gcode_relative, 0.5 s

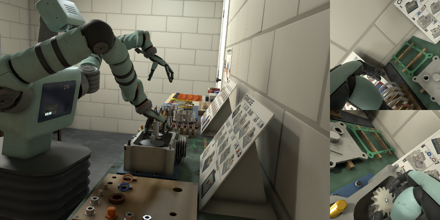R 436 146 939, 0 2 -100, 93 38 1, 24, tips 13 15 90, 13 64 91, 5 38 54. L 353 424 1132, 0 0 -100, -99 -16 0, 81, tips 13 10 103, 18 -89 104, 3 -90 105. Camera 741 -872 1241, -26 95 -18, 96 28 6

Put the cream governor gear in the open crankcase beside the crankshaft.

T1 G91 G1 X0.1 Y-0.1 Z-2.0 A0.0 B0.0 C0.0 S21.8
T1 M100 (thumb) 0.0 -0.9 0.9
T1 M100 (index) -0.1 2.0 0.9
T1 M100 (middle) 0.0 0.0 1.1
